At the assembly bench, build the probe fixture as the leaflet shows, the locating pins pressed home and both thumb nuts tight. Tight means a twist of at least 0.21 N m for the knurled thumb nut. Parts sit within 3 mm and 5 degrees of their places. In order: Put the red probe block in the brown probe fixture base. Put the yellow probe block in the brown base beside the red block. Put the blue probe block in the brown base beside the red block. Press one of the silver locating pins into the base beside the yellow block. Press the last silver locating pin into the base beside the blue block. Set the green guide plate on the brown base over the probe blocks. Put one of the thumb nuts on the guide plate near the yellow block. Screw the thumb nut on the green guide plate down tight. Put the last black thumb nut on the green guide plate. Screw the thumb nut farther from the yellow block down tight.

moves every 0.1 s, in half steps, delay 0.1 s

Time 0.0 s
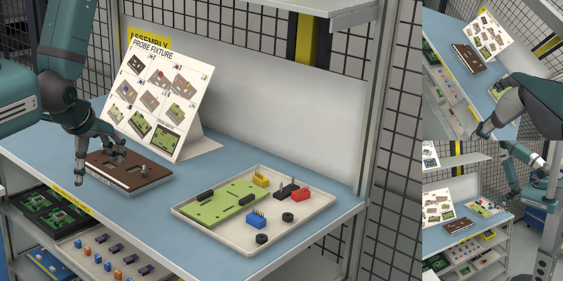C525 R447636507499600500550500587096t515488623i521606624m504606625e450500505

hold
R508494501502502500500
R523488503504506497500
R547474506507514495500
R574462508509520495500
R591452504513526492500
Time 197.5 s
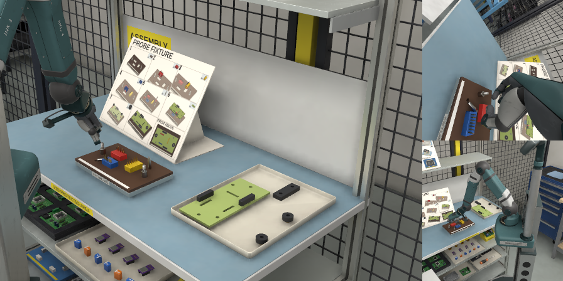C525 R428666604540591508481500598008t518530606i518563608m506544574e407534542

Rt500499500i500499500m499500500
Rt501503499i501497499m500500498
Rt501500500i500499500m500501500
Rt500502499i500498499m500500499
Rt500502501i499502501m500500502
R500504500m500500501
R500514500
R502526500
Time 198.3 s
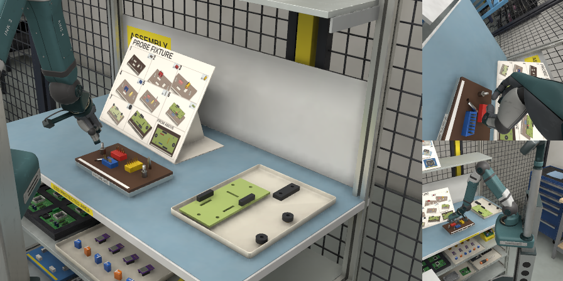C525 R428666604540591508481500598006t518532607i518562608m506544574e407535542

R502532500
R500532500
R500530500
R500528500
R500524500
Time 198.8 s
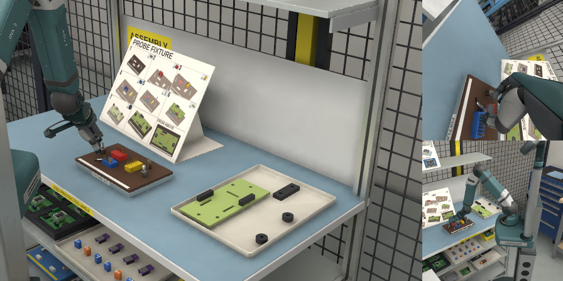C525 R428674604540591508481500598006t518532607i518562608m506544574e409540548

R500518500
hold
hold
hold
R500500500500498498500
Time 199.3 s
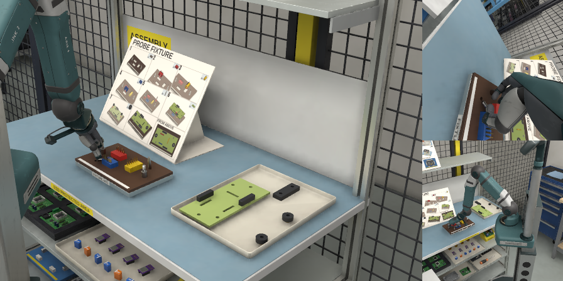C525 R428678604540591508481500598006t518532607i518562608m506544574e409543550

R498500498501494494500
R498502498503490492500
R498504498502488488500
R498506498503490490500
R498508498
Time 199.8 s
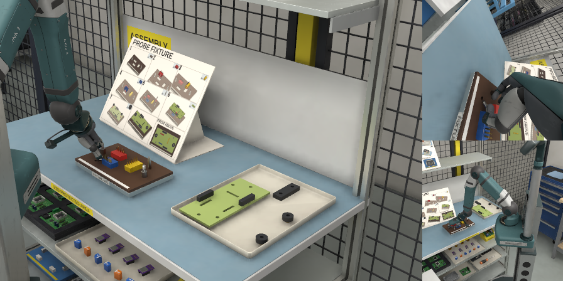C525 R428678604545588512474500597006t518532607i518562608m506544574e409544551

R498510500502498498500
R500510502
R500508502
R500508500
R500510498
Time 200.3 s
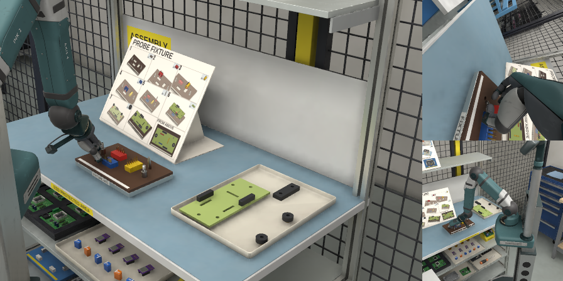C525 R428680604547587514473500596006t518532607i518562608m506544574e410546553

R500510498
R500508500
R500508500
R500506500
R500500500
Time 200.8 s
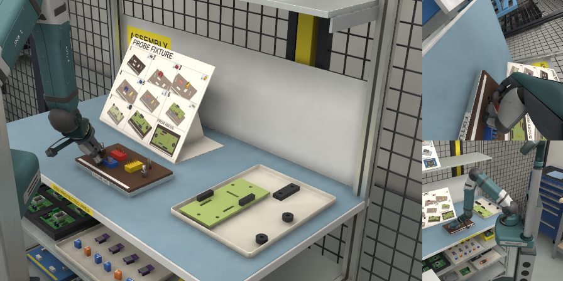C525 R428682604547587514473499596006t517532606i518562608m506544574e410548554

hold
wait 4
Rt500501500i500499500
Rt500505500i501495500
hold
R500502500i501495500
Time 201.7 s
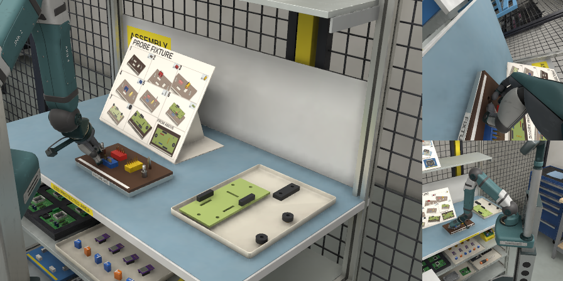C525 R428682604547587514473500596002t518535607i518560608m506544574e410548554

Ri500495500
Ri500495500
Rt500497500i500499500
Rt500500498i500499498m500500499
Rt501501498i501498498m500500497
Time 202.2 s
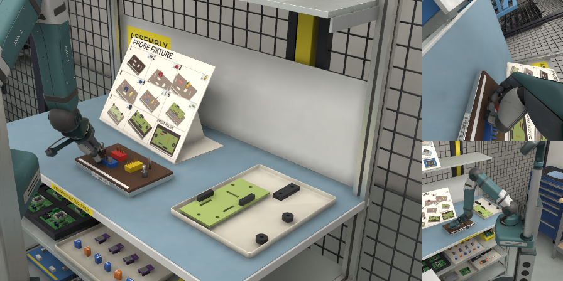C525 R428682604547587514473500596000t517535607i519555608m506544574e410548554

Rt501503499i501497499
Rm500500497
Rt500502499m500500497
Rt500503499i500497499m500500497
Rm500500497
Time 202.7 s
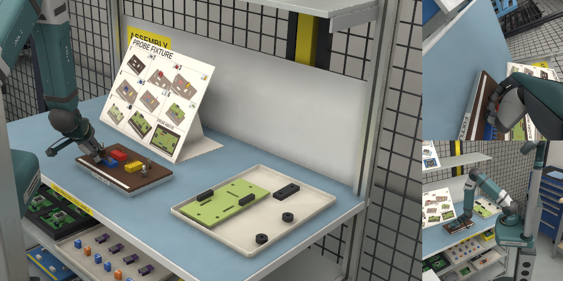C525 R428682604547587514473500596000t518536606i519555607m506544569e410548554

Rm500500497
Rm500500497
hold
R498498498498500500500
R494498497498500502500
R489498495499500504500t500502499i500498499m500500501
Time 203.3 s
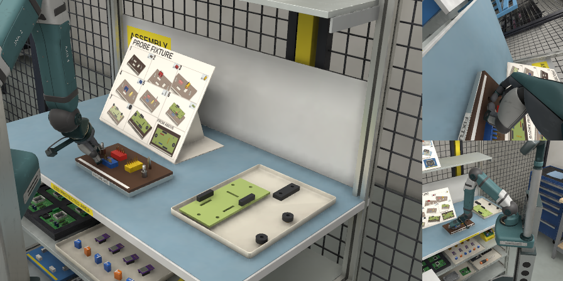C525 R428682604546588513473500596000t518536606i519554608m506544565e410547554

R485498496499502506500m500500502
R483498494499502506500
R483500494497504508500
R483500496497508510500
R486500500498512514500
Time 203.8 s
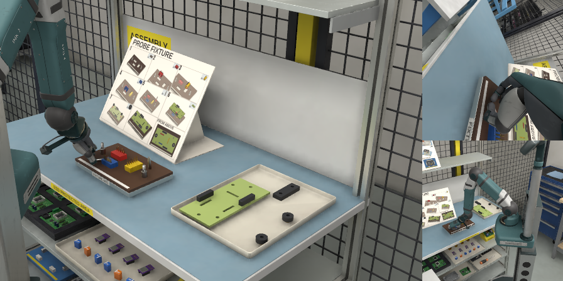C525 R424682603542590511475500597000t517536606i519554608m506544567e408546554

R486500500498516516500
R486498502499518518500
R486498504499520518500
R488500504499520518500
R490500503499520518500m500500501
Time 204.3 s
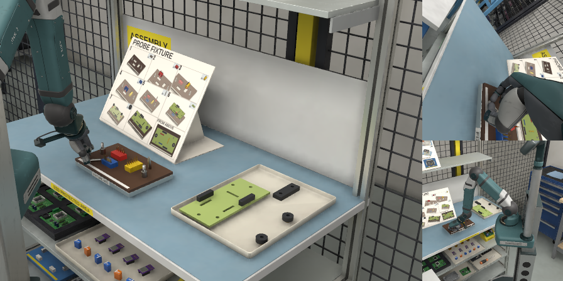C525 R420682603528596504490499599000t517536606i519554607m506544567e407545553

R490500503500522518500
R490500503500522518500
R490500503499522518500
R490500503499520518500
R492502503498518514500
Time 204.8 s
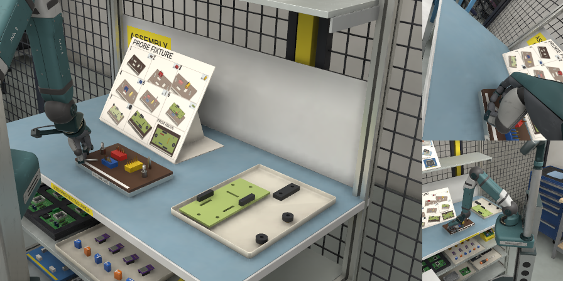C525 R417682603513599500507499600000t517536606i519554607m506544568e406544553

R494502501499512510500
R498502500499506506500
hold
R500500500500500500500
hold
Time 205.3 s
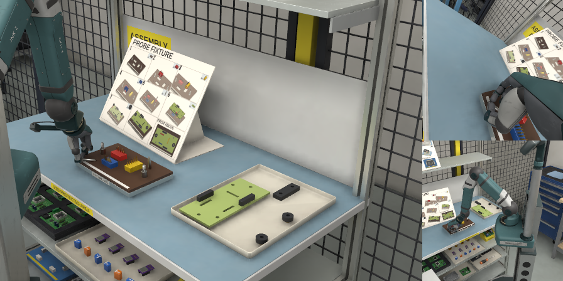C525 R416682604505600498517501599000t517536606i519554607m506544568e406544552

hold
R500502500
R500504500t501502499
Rt500501500i500499500
Rt500499500i500501500
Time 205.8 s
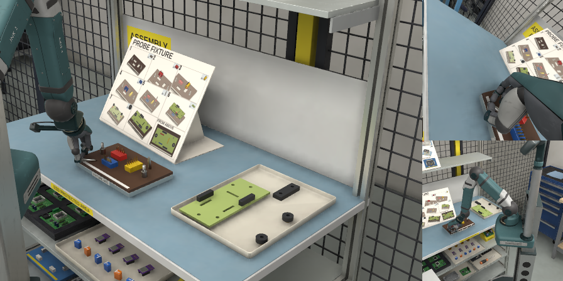C525 R416682604505600499517500599000t517536606i519554607m506544568e406544553

Rt500498500i500503500
Rt500495500i499505500
Rt500494502i499508501m500500502
Rt500497500m500499503
Rm500500505
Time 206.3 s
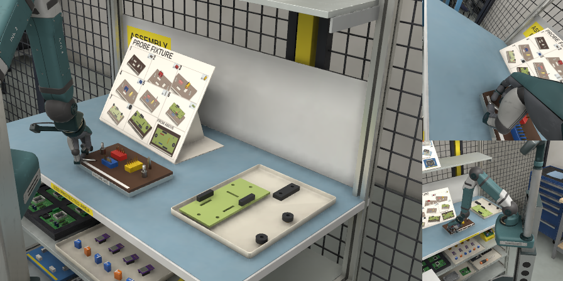C525 R415683604505600499517500599005t517531607i518559607m506544568e406545553

hold
hold
Rm500500502
R504498499
R506498499500500498500
R510498499
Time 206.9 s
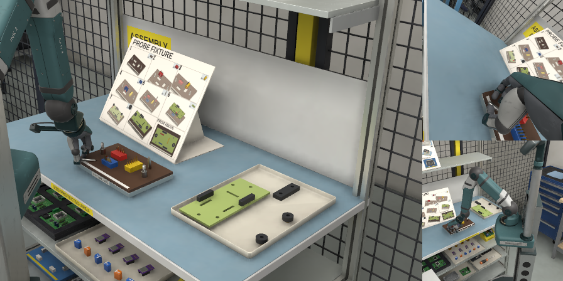C525 R416682604505600499517500599007t517531606i518563608m506543574e406545553

R510500499500498498500
R512500500499498496500
R512500500
R512500498
R510500499500500498500
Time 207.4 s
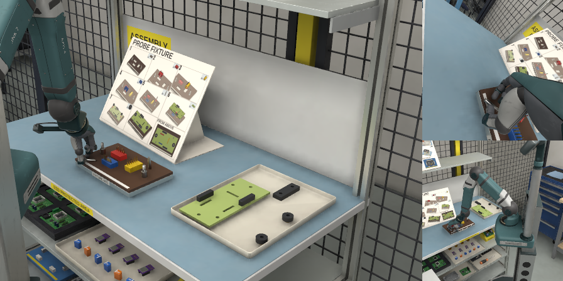C525 R419682604508600498516500599007t517531606i518563608m506543574e408545552

R512500498499498496500
R512500500
R510504499
R506506499500500498500
R502506500
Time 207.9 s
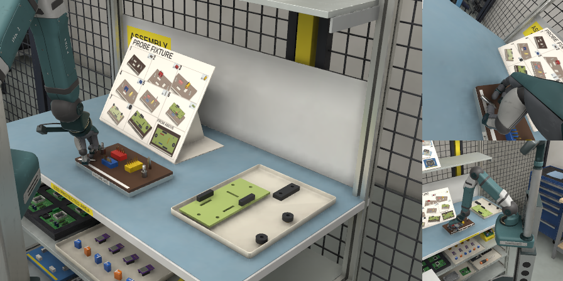C525 R421682603510600498515500599007t517531606i518563608m506543574e409545552

R502506500
R500506500
Ri499501501
R500500500500500500500t501500500
hold
hold
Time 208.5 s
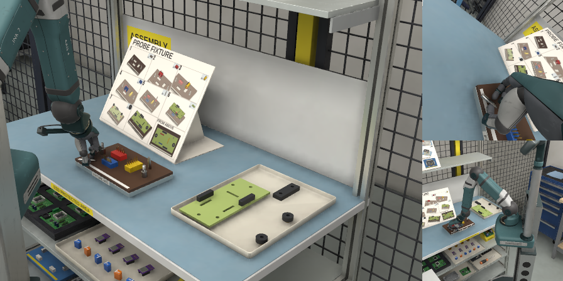C525 R421683603510599499515500599007t517531606i518562607m506543574e409545553

Ri499502501
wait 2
Rt500505500i501496501
hold
Ri501495500
Ri500495500
Rt500501500i500495500
Rt500498500i500496500
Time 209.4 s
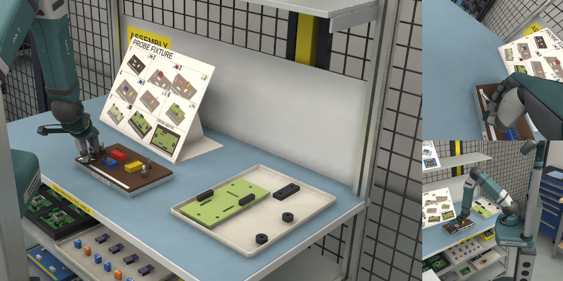C525 R422683604510599499515500599000t518536606i519558607m506543574e409545553

Ri500501500
Rt500501499i500499499m500500498
Rt500504499i500497499m500500497
Rm500500497
Rt500503499m500500497
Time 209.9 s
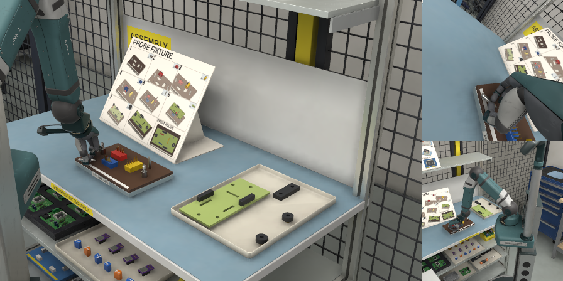C525 R422683603510599499515500599000t518535606i519555607m507543573e409545553

Rm500500497
Ri501497499m500500497
Rm500500497
Rm500500497
hold
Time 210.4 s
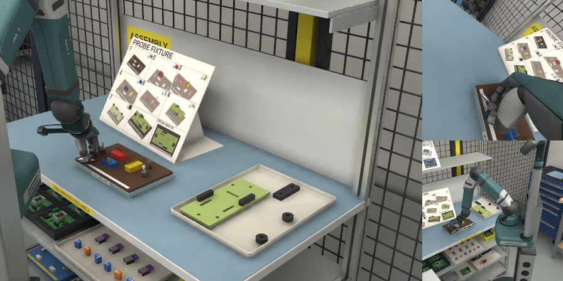C525 R422683603510599499515500599000t518536606i519554607m507544568e409545553

Rt500503499m500501498
R500500500
R500492498t500502499
R500482498
R500472498
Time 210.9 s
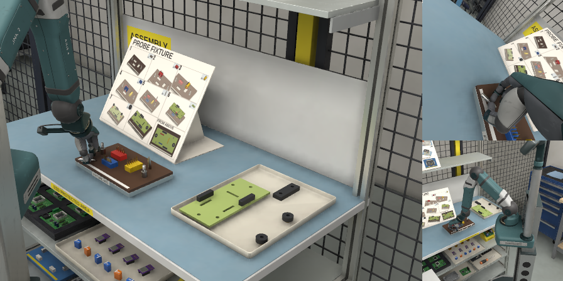C525 R421682603510599499515500599000t518536606i519554608m507545565e409544551

R502464498m500500501
R505456495500502500500
R516458486500508502500
R538470470501518504500
R559486458501526506500
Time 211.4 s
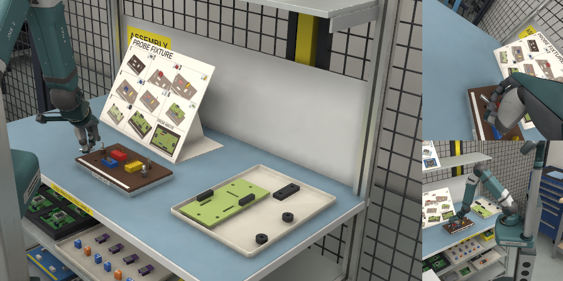C525 R423673602510600499517500599000t518536606i519554608m507545566e408538545

R572496452503532508500
R577498447503536508500
R579500445503536508500
R581500442503536508500
R579500445503536508500t500502500m500499501
